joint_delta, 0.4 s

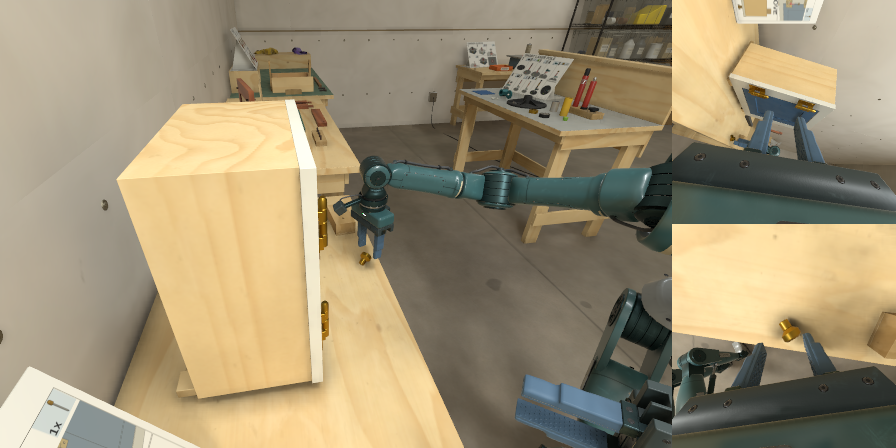R joints -47 56 72 75 63 -102 -26, 126 -729 53, 0 0 -100, -37 -93 0, 52. L joints 75 -14 -78 56 -51 21 -148, 486 -342 243, 8 -99 -10, 5 -10 99, 30. Torso joints 304. Base. Camera 753 -391 570, -69 -49 -53, -58 82 0

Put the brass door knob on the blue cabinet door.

R506462533513513529434500 B500500500
